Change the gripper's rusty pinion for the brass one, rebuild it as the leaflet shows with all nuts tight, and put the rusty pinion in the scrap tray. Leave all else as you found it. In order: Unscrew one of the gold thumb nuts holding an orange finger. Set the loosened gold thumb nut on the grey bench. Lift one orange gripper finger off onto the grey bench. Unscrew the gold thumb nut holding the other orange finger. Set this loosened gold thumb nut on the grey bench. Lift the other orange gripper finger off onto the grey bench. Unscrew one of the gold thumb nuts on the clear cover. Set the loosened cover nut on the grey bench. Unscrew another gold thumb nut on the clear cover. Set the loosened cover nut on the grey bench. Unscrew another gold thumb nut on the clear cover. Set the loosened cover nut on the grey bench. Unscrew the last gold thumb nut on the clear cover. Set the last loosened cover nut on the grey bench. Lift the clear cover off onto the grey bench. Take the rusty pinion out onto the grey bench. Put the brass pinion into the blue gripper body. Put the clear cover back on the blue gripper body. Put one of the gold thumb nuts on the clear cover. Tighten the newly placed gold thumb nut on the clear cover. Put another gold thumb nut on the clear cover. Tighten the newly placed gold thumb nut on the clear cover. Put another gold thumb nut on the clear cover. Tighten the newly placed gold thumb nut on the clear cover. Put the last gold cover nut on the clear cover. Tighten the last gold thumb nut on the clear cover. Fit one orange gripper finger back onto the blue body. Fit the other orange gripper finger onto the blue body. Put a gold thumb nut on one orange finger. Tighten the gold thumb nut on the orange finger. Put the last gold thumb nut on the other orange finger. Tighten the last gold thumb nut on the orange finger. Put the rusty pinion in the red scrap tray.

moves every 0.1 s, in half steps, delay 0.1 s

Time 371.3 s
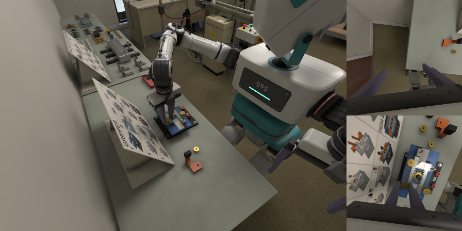C547 R486645374500600500565500576028e496580448 L575617287500600500430500571128e641577265

R500500500500384500500e496512502
R500500500500382500500
R500500500500382500500
R500502500500384500500e496512500
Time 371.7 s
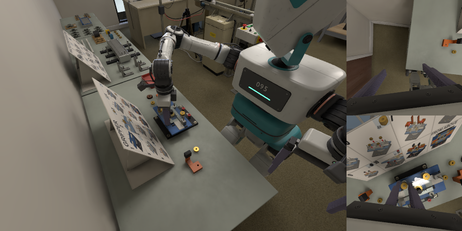C547 R486645374500600500471500596028e495583448 L575617287500600500430500571128e641577265

R500500500500384500500
R500500500500382502500
R500500500500382502500e498508500
R500500500502384500500
